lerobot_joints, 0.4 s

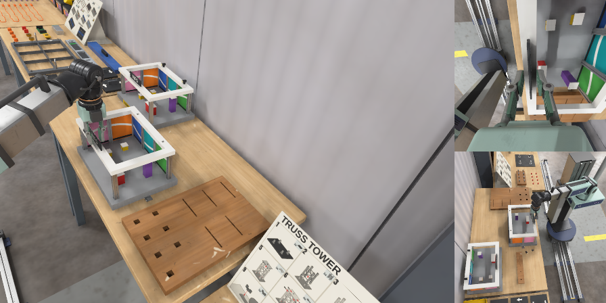R joints 74 103 82 81 0 -103 -63, 215 -584 160, 0 0 -100, -20 -98 0, 24. Torso joints 604. Base. Camera -575 -186 805, 44 -66 -61, -75 -64 15
{"j1.pos": 74.3, "j2.pos": 103.0, "j3.pos": 81.5, "j4.pos": 81.4, "j5.pos": 0.1, "j6.pos": -102.9, "j7.pos": -62.9, "grip.pos": 25, "t1.pos": 603.6, "forward.pos": 0.0, "left.pos": 0.0, "turn_left.pos": 0.0}

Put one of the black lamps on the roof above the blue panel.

{"j1.pos": 74.0, "j2.pos": 105.7, "j3.pos": 86.5, "j4.pos": 86.3, "j5.pos": 0.1, "j6.pos": -105.6, "j7.pos": -61.9, "grip.pos": 25, "t1.pos": 603.7, "forward.pos": 0.0, "left.pos": 0.0, "turn_left.pos": 0.0}
